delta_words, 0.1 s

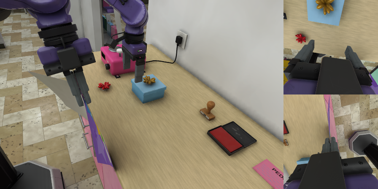R -114 261 319, 26 94 -21, -88 13 -46, 6. L -12 355 607, 0 100 0, 47 0 -88, 94. Camera 517, 4 60 80, 100 -7 0

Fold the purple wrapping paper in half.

R right 0 close 5 L right 0
